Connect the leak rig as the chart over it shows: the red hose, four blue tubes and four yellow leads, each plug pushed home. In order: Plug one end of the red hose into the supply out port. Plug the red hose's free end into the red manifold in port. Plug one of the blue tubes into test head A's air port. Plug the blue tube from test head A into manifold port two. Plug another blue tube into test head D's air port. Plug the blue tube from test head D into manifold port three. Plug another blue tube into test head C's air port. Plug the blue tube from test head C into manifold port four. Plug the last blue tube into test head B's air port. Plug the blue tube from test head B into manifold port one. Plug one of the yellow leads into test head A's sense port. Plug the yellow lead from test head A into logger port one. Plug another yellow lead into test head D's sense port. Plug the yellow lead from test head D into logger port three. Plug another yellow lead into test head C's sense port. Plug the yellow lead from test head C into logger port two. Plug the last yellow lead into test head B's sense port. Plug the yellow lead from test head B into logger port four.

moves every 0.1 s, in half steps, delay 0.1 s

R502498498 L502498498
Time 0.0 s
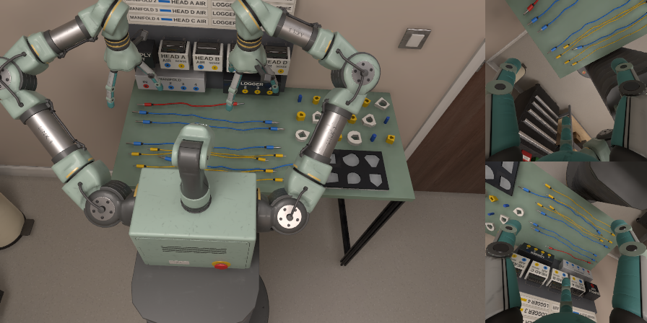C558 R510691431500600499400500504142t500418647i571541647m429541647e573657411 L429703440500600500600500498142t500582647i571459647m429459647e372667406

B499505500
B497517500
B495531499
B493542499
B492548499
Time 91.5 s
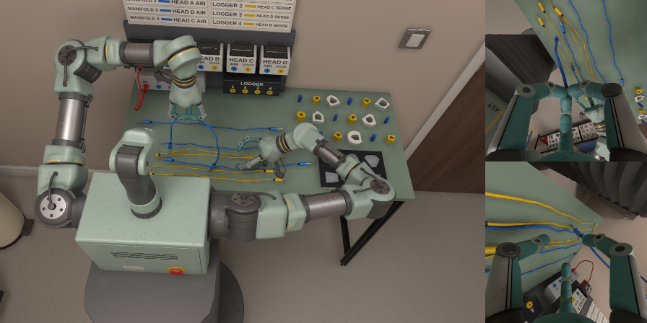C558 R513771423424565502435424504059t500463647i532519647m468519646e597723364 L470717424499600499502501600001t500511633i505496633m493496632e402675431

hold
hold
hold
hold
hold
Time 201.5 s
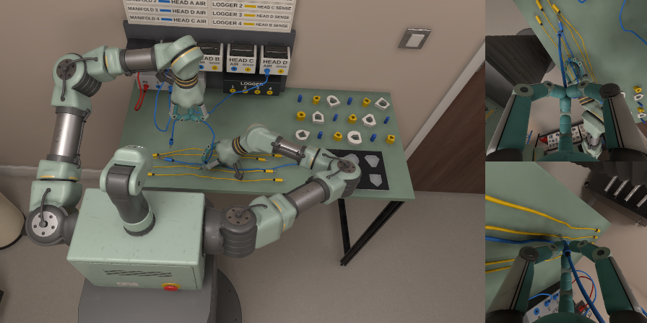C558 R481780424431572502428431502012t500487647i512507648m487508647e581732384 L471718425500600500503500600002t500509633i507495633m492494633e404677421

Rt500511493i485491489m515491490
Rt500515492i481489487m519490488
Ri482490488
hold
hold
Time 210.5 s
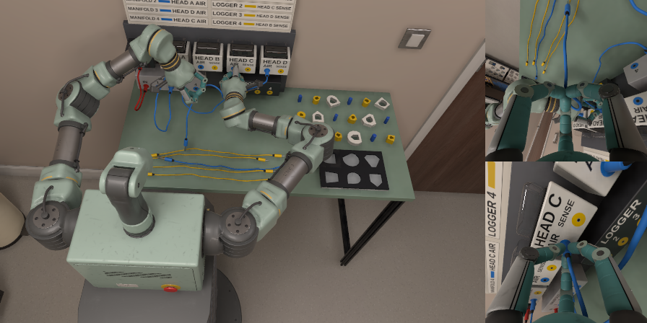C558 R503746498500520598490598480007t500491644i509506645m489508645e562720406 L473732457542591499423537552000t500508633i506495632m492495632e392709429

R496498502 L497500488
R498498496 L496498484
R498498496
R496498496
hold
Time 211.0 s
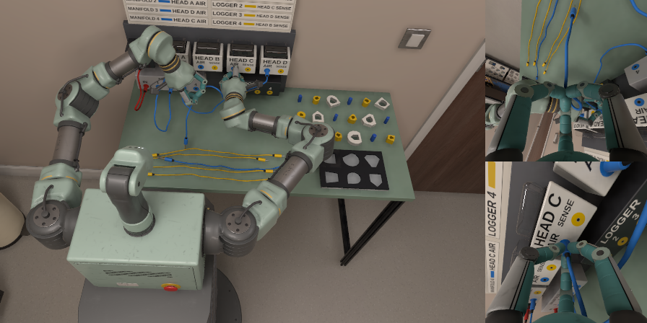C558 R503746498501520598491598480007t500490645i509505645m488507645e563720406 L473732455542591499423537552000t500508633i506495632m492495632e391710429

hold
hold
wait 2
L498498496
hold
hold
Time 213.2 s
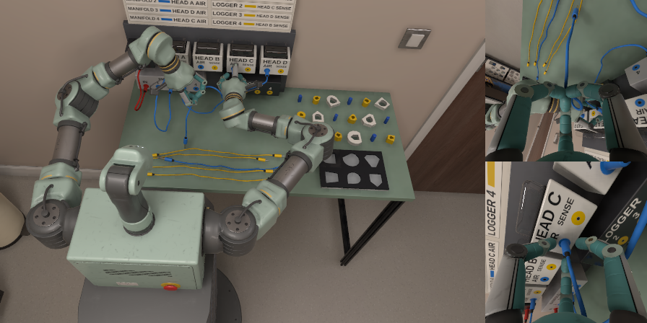C558 R503746498501520598490598480037t500474647i523513647m478513646e563720406 L473732455542591499423537552000t500508633i506495632m493495632e391710429

hold
R499486486498502502500
R499470466496502504500
R497450448491504509500t500492500i507504500m492504500
R498438440485508516500t500489500i510505500m490506500
R498428438478510522500
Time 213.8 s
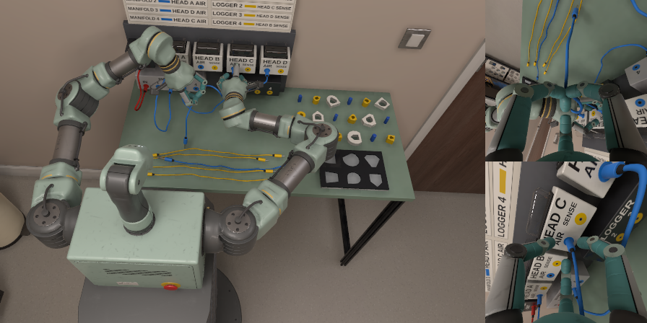C558 R503742494501522598488597478040t500472647i524514647m476514647e565718405 L473732455542591499423537552000t500508633i506495632m493495632e391710429

R500422440473512527500 L496496496
R504428439469514531500m498501500
R508442439469516531500
R516464440467516531500
R520482438467514533500
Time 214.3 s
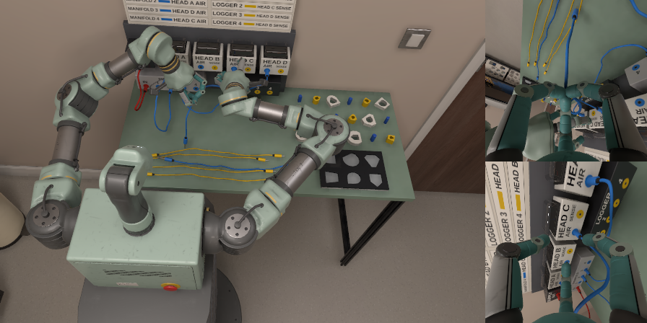C558 R504728480504543590464585461059t500463647i533518647m468519646e568706401 L472732455542591499423537552000t500508633i506495632m493495632e391710429

R524496435467514533500
R527506433467514533500
R529510433469514531500
R530514435469516531500 L499496494498498500500
R530514435467516531500 L503496488496492500500
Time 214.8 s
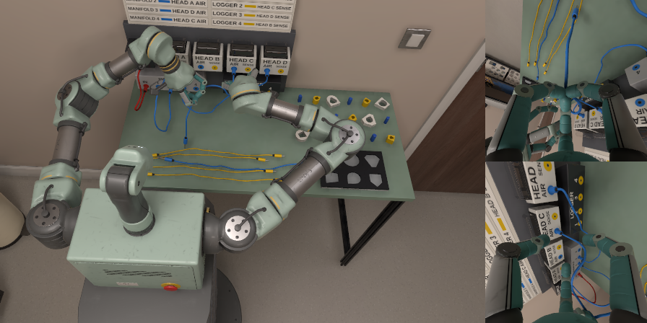C558 R511729466499564577440561449059t500463647i533519647m467519646e574700393 L473732455542591499423537552000t500508633i506495632m493495632e391710429

R532514435467514533500 L506496477494486501500
R531512433467514533500 L511498467490478499500
R531514433469514533500 L516498458486470499500
R530514435469514531500 L521498452484464500500e520522502
R528514435467514531500 L521496450482462502500e526522499
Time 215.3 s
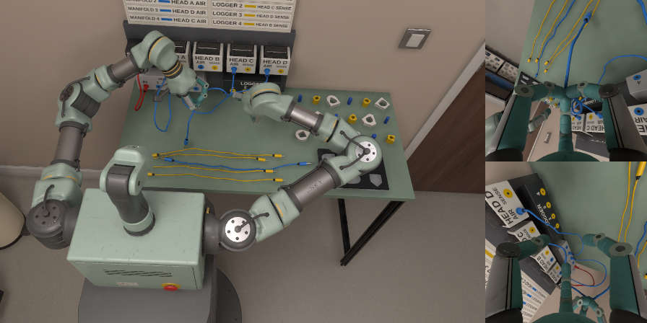C558 R518733451489579561422531445059t500463647i533519647m467519646e583700381 L475732449543590499416540537000t500508633i506495632m493495632e392712429

R528514435467514533500 L519498454484466502500
R529516433467514533500 L516506460486472499500
R528518437469514533500 L511512471490478499500
R524522441469514531500 L506520481492486499500
R515528450467514531500 L501524490
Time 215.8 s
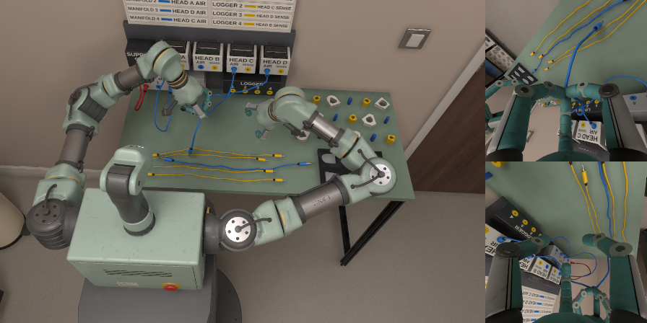C558 R524737437473586543413497451059t500463647i533519647m467519646e590703368 L479733440542591499410542513000t500508633i506495632m493495632e396716429

R502534458467514531500 L500526496498498500500
R490542465467514533500 L502524498
R481550472469516533500 L508522497
R476556476469516533500 L518516496
R472558479469514531500 L528510495
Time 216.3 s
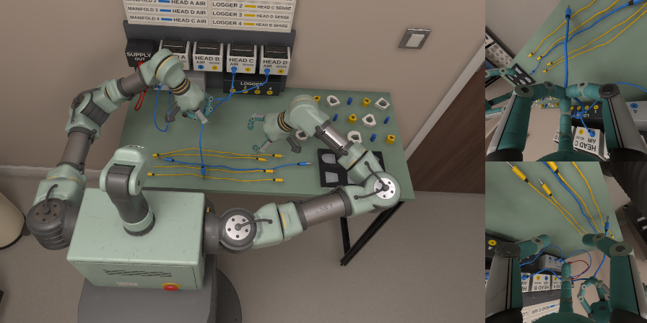C558 R523746429455586525413465465059t500463647i533519647m467519646e593708360 L481739440542591499410542511000t500508633i506495632m493495632e397721429

R472560479469514533500 L538506496
R474562479469514533500 L542502496
R474562479469514533500 L536500496
R474562479469514531500 L520498496
R472562479469514531500 L506498497
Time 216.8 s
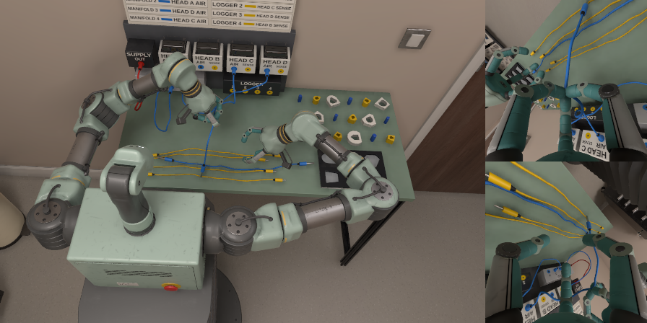C558 R517760424437577511423438486059t500463647i533519647m467519646e594714359 L489741439542591499410542511000t500508633i506495632m493495632e404721429

R470562479469516533500
R474552482475512527500
R485530489483508516500
R493510495
hold
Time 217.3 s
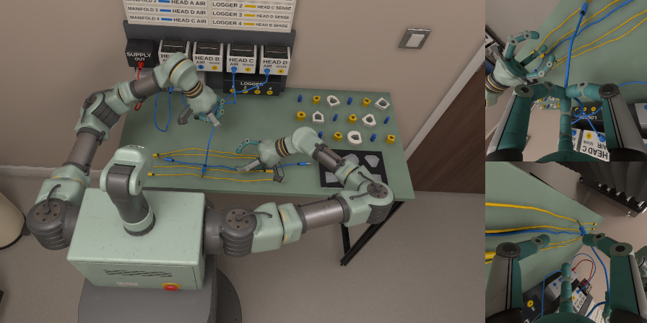C558 R512771421424565504436424505059t500463647i533519647m467519646e594719359 L489741440542591499410542511000t500508633i506495632m493495632e405721429

hold
hold
hold
hold
L497496490
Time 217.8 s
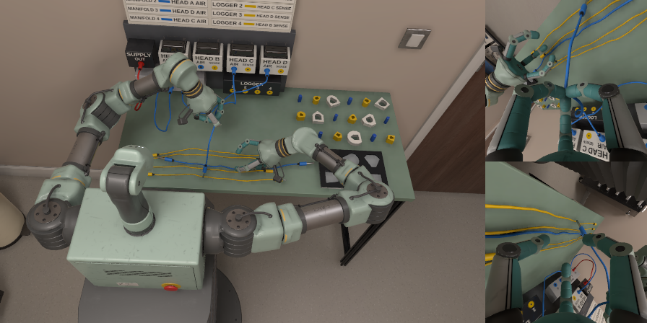C558 R512771421424565504436424506059t500463647i533519647m467519646e594720359 L489741439542591499410542511000t500508633i506495632m493495632e405721429

L496494482
hold
L495496490
hold
hold
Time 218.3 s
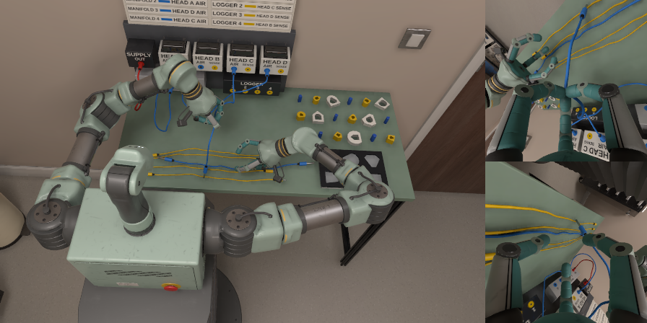C558 R512771421424565504436424506059t500463647i533519647m467519646e594720359 L489740437542591499410542511000t500508633i506495632m493495632e404721429

hold
hold
hold
hold
L497496490
L499496486
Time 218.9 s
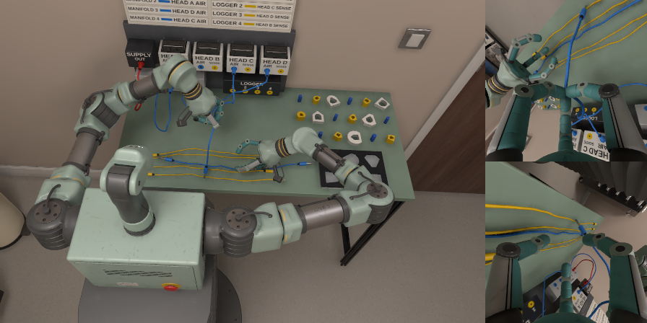C558 R512771421424565504436424506059t500463647i533519647m467519646e594720359 L489740437542591499410542511000t500508633i506495632m493495632e404722429

L499496486
hold
hold
hold
R469504493493500491500t500504500i496498500m503498500e491492533
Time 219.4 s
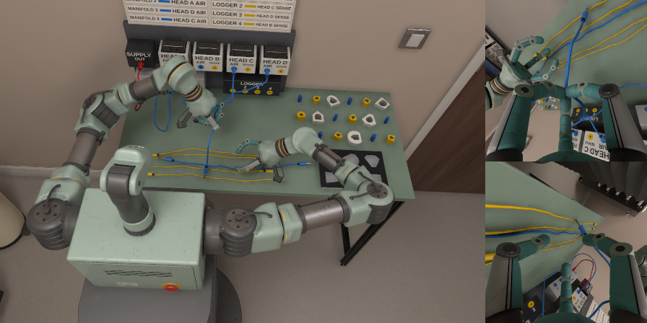C558 R512771421424565504436424506059t500463647i533519647m467519646e594720359 L489740436542591499410542511000t500508633i506495632m493495632e404722429

R441510490484502481500t500505500i495498500m504497500
R419516490477502474500t500505500i495498500
R415518492475502472500t500505500i495498500m504498500
R419518494477500474500i496498500m504498500
R425516493480500478500t500502499i497498499m503498499
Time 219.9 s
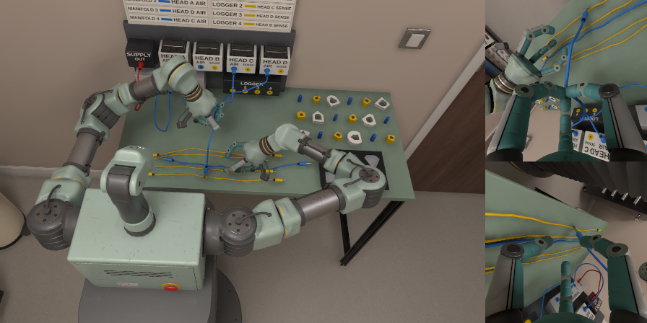C558 R503774419431572498428432513049t500468647i528516647m471516646e589718372 L489740436542591499410542511000t500508633i506495632m493495632e404722429

R429514495484502483500t500507498i491494497m509495497
R430514499489502487500t500502499i497498499m502499499
R434510501t500505499i494496498m506497498
R440508502t500497502i504502502m497502502e457496557
R460504500
